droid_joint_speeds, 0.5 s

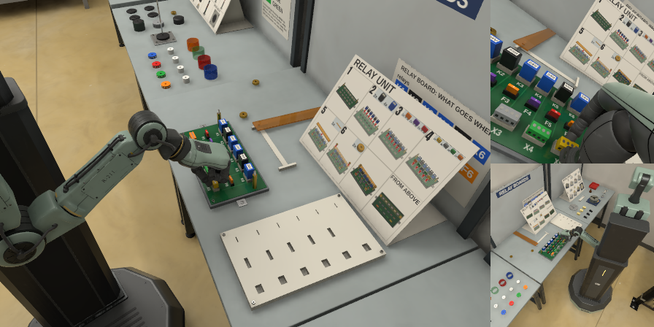R joints -87 -7 124 -12 -79 18, 124 445 44, 1 6 -100, 37 93 6, 0, tips 19 42 148, 22 68 150, 8 54 76, -14 52 67. Torso joints 633. Base. Camera 718 96 784, -56 43 -71, 61 79 -1

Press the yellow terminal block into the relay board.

[0.00, 0.01, 0.03, 0.00, -0.03, 0.00, 1.00, -0.003, 0.000, 0.000, 0.000, 0.000, 0.000, 0.000, 0.000, 0.000, 0.000, 0.000, 0.000, -0.001, 0.000, 0.000, 0.000]
